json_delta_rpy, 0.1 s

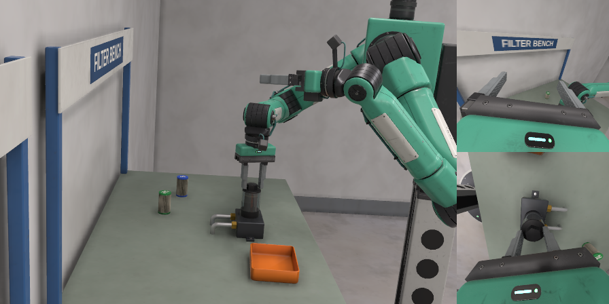R 421 196 971, 0 0 -100, 84 54 0, 43. L 341 459 1317, 95 -29 -8, -30 -95 -9, 110. Camera 152 1788 1468, 21 -95 -24, -97 -23 7

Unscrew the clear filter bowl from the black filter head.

{"right": {"rotation": {"roll": 0.1, "pitch": -0.2, "yaw": -0.2}}}
